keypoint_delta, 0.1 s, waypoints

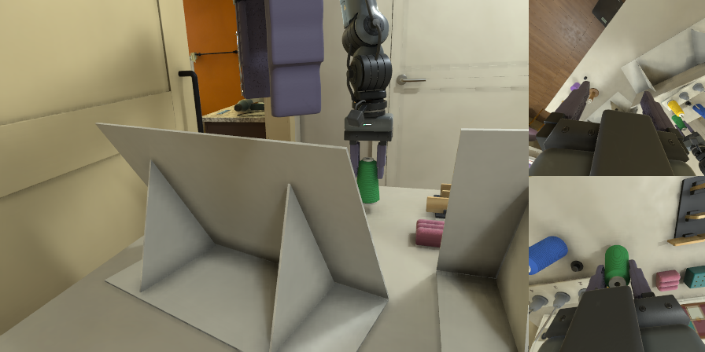R 209 263 787, 0 100 0, 93 0 -36, 42. L 6 25 275, 0 100 0, -21 0 98, 94. Base. Camera 355, -2 31 95, 100 6 0

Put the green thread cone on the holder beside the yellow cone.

R470440490509500497491500503 L499500500 B500500500
